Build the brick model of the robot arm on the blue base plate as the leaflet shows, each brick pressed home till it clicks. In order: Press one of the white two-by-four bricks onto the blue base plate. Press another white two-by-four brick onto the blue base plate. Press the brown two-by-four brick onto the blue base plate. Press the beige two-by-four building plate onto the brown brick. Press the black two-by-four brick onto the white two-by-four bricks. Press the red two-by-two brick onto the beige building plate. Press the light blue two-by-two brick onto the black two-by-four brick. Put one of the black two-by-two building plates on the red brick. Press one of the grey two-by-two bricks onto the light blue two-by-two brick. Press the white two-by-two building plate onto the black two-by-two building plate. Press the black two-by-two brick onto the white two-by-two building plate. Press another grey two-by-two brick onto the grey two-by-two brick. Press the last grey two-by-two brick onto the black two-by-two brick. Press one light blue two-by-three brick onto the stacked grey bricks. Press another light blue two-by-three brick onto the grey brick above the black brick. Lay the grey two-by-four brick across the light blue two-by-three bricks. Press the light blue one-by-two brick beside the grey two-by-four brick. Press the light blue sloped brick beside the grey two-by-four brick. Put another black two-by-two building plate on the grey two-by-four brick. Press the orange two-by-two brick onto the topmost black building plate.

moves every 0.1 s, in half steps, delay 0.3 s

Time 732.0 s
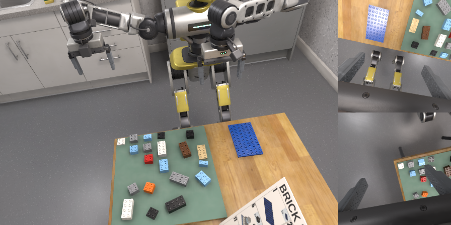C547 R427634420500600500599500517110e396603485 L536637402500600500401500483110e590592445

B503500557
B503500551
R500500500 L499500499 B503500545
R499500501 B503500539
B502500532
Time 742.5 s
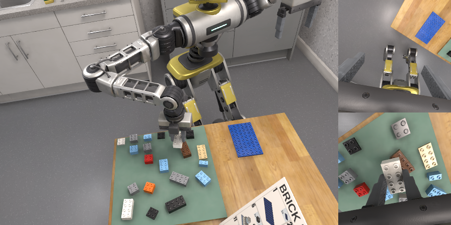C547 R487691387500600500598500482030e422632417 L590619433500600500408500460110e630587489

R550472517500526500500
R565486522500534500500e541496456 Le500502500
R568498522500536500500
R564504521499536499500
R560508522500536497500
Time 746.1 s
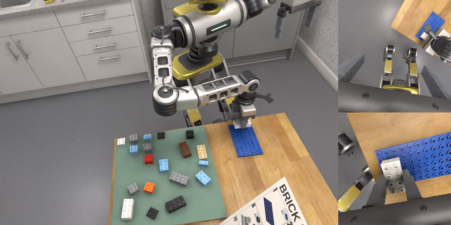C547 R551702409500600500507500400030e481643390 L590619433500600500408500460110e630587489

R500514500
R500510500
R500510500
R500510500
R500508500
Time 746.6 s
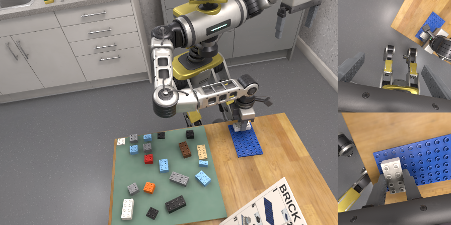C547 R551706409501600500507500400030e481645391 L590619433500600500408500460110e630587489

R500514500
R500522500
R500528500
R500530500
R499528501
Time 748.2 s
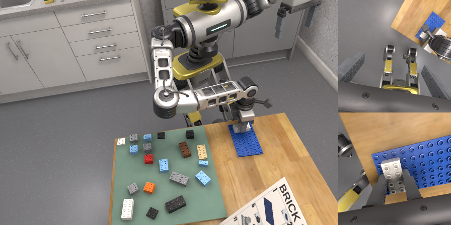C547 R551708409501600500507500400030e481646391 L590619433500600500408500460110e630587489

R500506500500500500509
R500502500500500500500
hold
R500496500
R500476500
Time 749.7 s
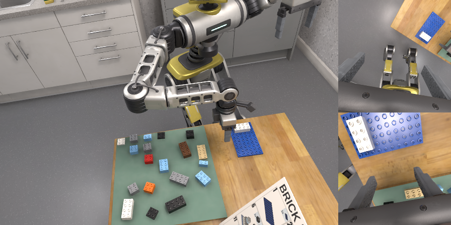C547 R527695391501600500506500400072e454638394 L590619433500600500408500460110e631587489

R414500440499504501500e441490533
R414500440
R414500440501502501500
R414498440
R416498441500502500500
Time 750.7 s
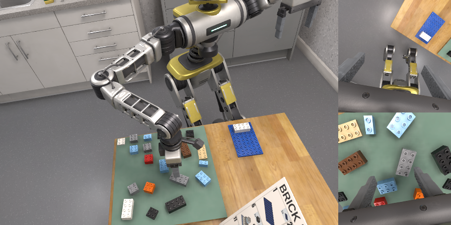C547 R480694358500600500502500400072e429634409 L590619433500600500408500460110e630587488

R416498441499502501500
R416498441
R417500440499502501500e522496480
R425504446
R438508454
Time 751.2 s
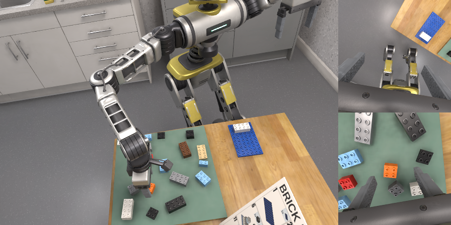C547 R456694341501600500500500400072e430634408 L590619433500600500408500460110e630587489

R455516468
R474520480
R489512491
R499504496500502500500
hold
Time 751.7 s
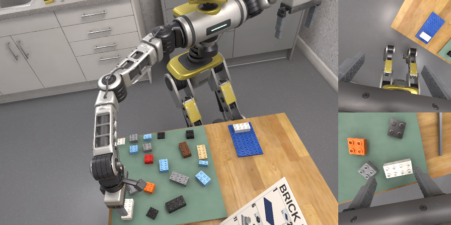C547 R441697330501600500499500400072e438635402 L590619433500600500408500460110e630587489

hold
R501516499
R500530497
R500536497
R501534499
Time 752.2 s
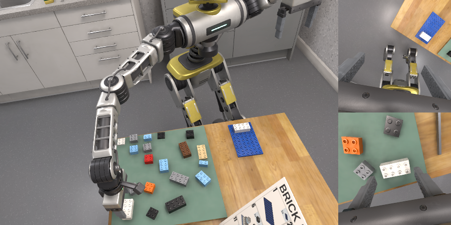C547 R441699330501600500498500400072e440636402 L590619433500600500408500460110e630587489

R500528500
R500520500
hold
R501502499
R500500500499500501460
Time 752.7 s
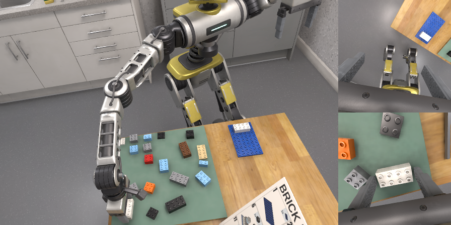C547 R441707330501600500498500400072e442640401 L590619433500600500408500460110e630587489

R500500500501500501460
R499502499501500501460
R500502500500500500490
R500502500500500500490
R500502500500500500490
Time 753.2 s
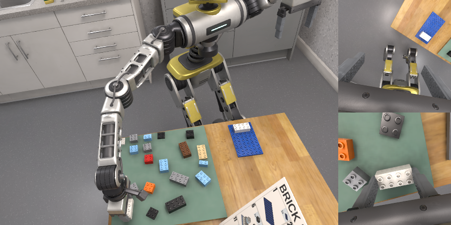C547 R441707329500600500498500400062e442640400 L590619433500600500408500460110e630587489

hold
hold
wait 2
R500476500
R504450502500502500500
R529436517500510500500
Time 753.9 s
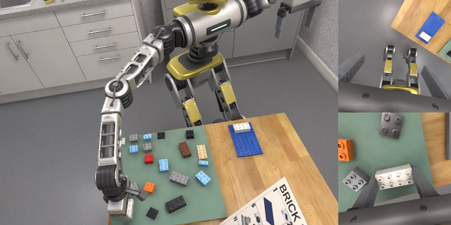C547 R441707329500600500498500400062e442640401 L590619433500600500408500460110e630587489

R555440534500518500500
R574460547500522500500
R586482555501526499500
R593496559501532499500
R594502558501534499500
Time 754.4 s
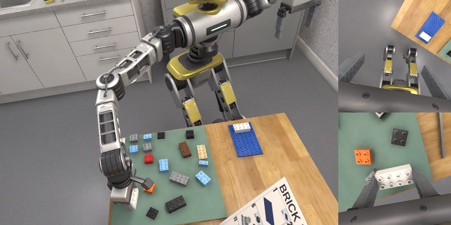C547 R452694336499600499487499401062e433634406 L590619433500600500408500460110e630587488

R594504558501536499500
R593504557501538499500e504498496
R589504555500538500500e510498491
R588502553500538500500e516498485
R585504553501538499500
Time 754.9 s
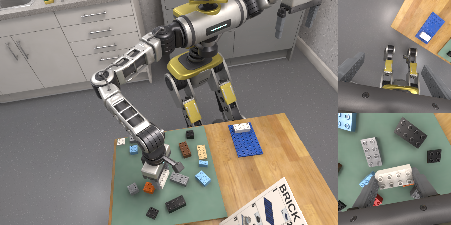C547 R477693352499600500456500410062e431634408 L590619433500600500408500460110e630587488

R583502552500538497500
R583502552500538500500
R583502552500538500500
R585504553501538499500
R585504553501538499500
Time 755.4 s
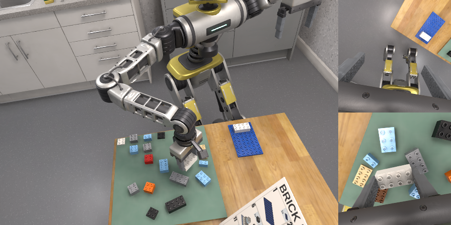C547 R500694367500600500427499431062e438635403 L590619433500600500408500460110e630587488

R588502553500538500500
R592502555500538500500e564502470
R593502557499536499500
R591502558500534500500
R587504556501530499500
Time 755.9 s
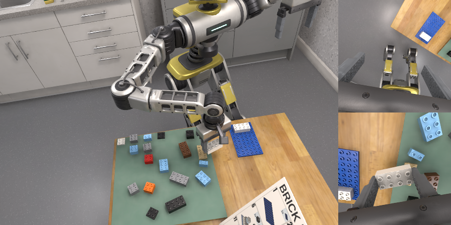C547 R526695383500600500407500464062e453637395 L590619433500600500408500460110e630587488

R583506552501526499500
R571510544500520500500
R557514535499516499500
R537520523500510497500
R520522514501506499500
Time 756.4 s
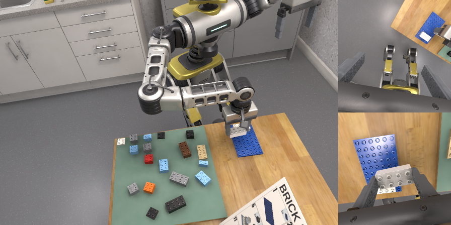C547 R547696396499600500401499486062e475639390 L590619433500600500408500460110e630587488

R510518505
R503512500
R500506500
R499504499
R500504500
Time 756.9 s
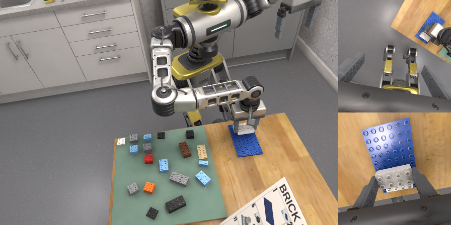C547 R552701400500600501400500492062e481642390 L590619433500600500408500460110e630587488

hold
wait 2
R499502501
R497506503
R497514503499502501500
R500518503
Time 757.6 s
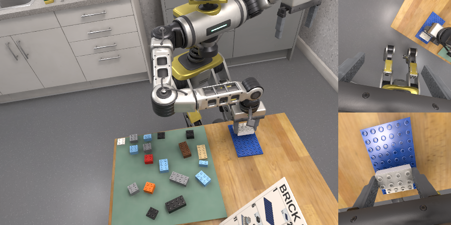C547 R552702400500600500400500492062e481643390 L590619433500600500408500460110e630587488

R500518503500500500500
R499514501
R500510500
R500508500
R500508500
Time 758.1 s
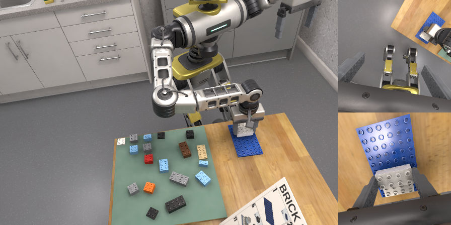C547 R552706401500600500400500492062e481645391 L590619433500600500408500460110e630587488

R500510500
R500514500
R500520500
R500528500
R500532500
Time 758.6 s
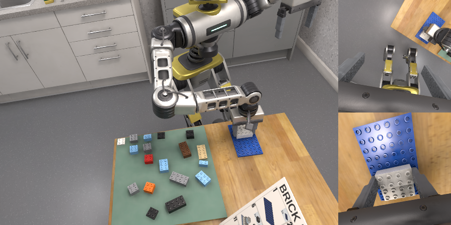C547 R552708401500600500400500492062e481646391 L590619433500600500408500460110e630587488

R500528500
R500526500
R500516500
R500506500
R500500500
R500496500
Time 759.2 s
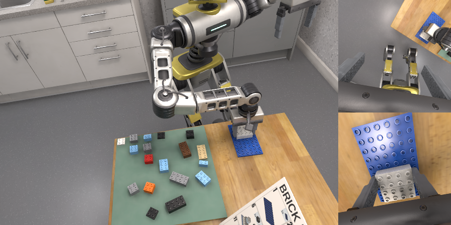C547 R552709401500600500400500492062e481646391 L590619434500600500408500460110e630587489

R500494500
hold
hold
hold
R500504500
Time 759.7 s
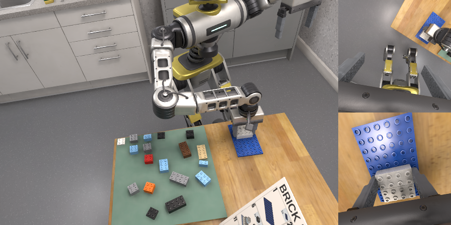C547 R552708401500600500400500492062e481646391 L590619433500600500408500460110e630587488

R500506500500500500510
R501504501500500500509
hold
hold
R500496500
R500478500
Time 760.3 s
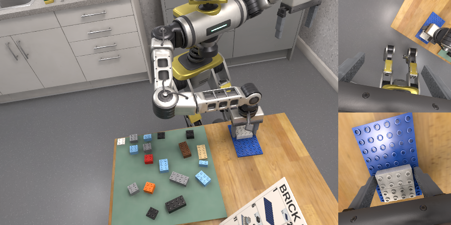C547 R552709401500600500400500492071e481646391 L590619433500600500408500460110e630587488

R493458498
R468446491500496500500e466464495
R441448485500494500475
R420464480500492500500
R409480476500490500500
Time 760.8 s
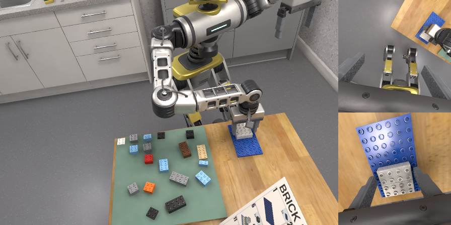C547 R551702400500600500400500492071e478642390 L590619433500600500408500460110e630587489

R405490475500490500500
R404496476501490501500
R402500477501490501500
R404500476500488500500
R404500476499490501500
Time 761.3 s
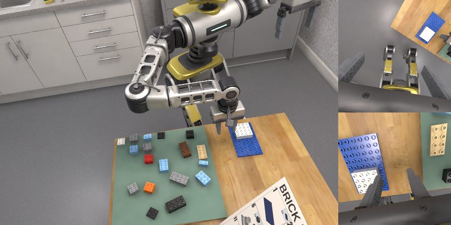C547 R528695394501600500401501483046e452637395 L590619433500600500408500460110e630587489

R406500476500492503500
R418504480501492501500
R430508482500494500500
R451514487500496500500
R472518493
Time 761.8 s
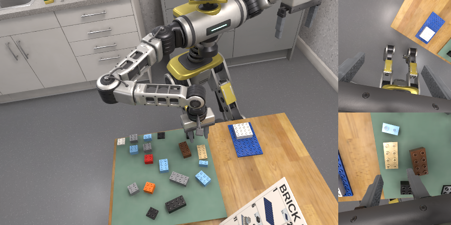C547 R502695388500600500403500474046e431635408 L590619433500600500408500460110e630587489

R487514498
R496504498
hold
hold
R500512503
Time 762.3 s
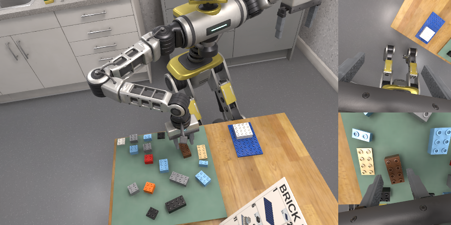C547 R492698385500600500404500472046e426635413 L590619433500600500408500460110e630587489

R500524506
R500532506
R501534501
R500528500
R500518500
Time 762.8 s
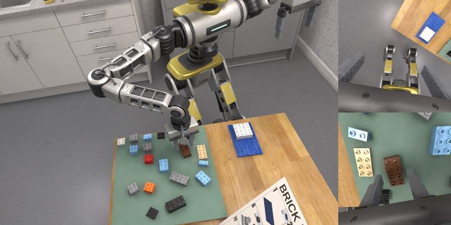C547 R492703386500600500404500472046e426636413 L590619433500600500408500460110e630587489

R500510500
R500504500
hold
R500500500500500500460
R500500500500500500460
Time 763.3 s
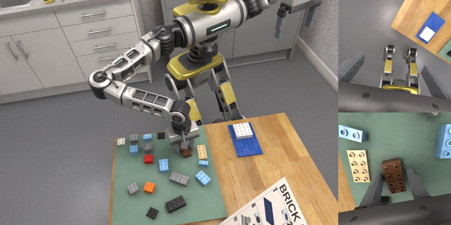C547 R492707386500600500404500472046e427637412 L590619433500600500408500460110e630587489

R500500500500500500462
hold
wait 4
R500476500
R503452500500498500500
R521442500500486500500e511486488
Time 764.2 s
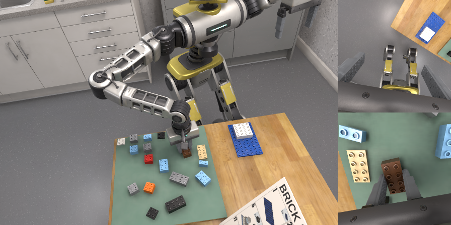C547 R492707386500600500404500472030e427637412 L590619433500600500408500460110e630587489

R543446500501474501500e526488472
R557462498501466501500
R560482498500464500500
R558494499500464500500
R557498498499464499500
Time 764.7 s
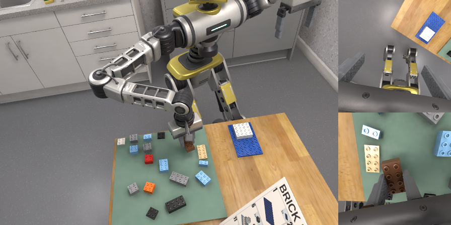C547 R498695386500600500409500459030e431634407 L590619433500600500408500460110e630587489

R555500499499464499500
R552502499500464500500
R550502499500466500500
R547502499500466500500
R547502499500464500500
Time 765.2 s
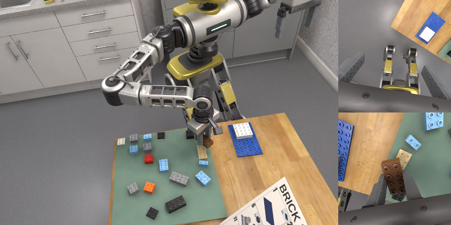C547 R514694386500600500428500430030e445636399 L590619433500600500408500460110e631587489

R550502499500464500500e542496481
R550502499499464499500
R550502499499464499500
R552504499500466500500
R554504500500466500500
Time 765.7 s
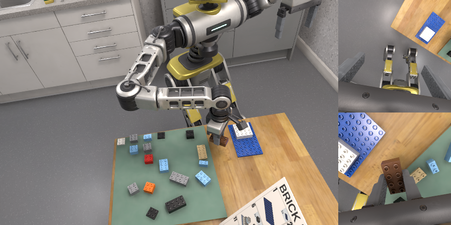C547 R527694385500600500456500410030e457636393 L590619433500600500408500460110e630587488

R557504501500464500500
R560506498500464500500
R560512498500468500500
R555516499499474499500
R538520501499480499500
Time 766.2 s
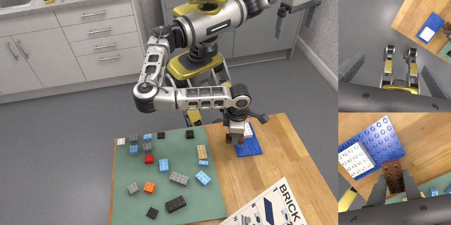C547 R544695385500600500492500400030e472637390 L590619433500600500408500460110e630587488

R521522500500488500500
R510518499
R501512499
R500508500
hold
